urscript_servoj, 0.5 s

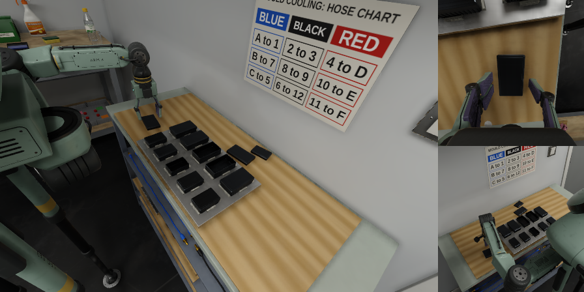R joints -104 106 81 117 -108 -91 83, 534 285 905, 0 0 -100, -99 13 0, 69. Torso joints 613. Base. Camera 280 -469 1392, 51 57 -65, 78 -62 7
servoj([-1.8123, 1.8474, 1.4100, 2.0473, -1.8842, -1.5821, 1.4442])
rq_move(108)
set_torso([0.613])
set_base([0.000, 0.000, 0.0000])

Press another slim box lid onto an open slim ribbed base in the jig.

servoj([-1.8128, 1.8258, 1.4577, 2.0675, -1.8465, -1.5441, 1.4378])
set_torso([0.612])
